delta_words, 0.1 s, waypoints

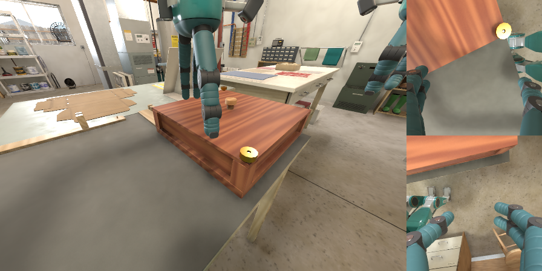R 319 48 258, 0 100 0, 83 0 55, 59, tips 0 -39 146, 12 37 147, -12 37 147. L -7 71 209, 1 100 0, 23 0 -97, 126, tips 0 75 146, 12 -74 146, -12 -74 147. Base. Head -30 32. Camera 251, 0 53 85, 100 0 0

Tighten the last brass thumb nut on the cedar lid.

R right 0 tipaway 0 open 27t500484500i500516500m500516500 L left 20 up 2 near 7 cw 3t500501500i500500500m500500500 B500500500 E501500
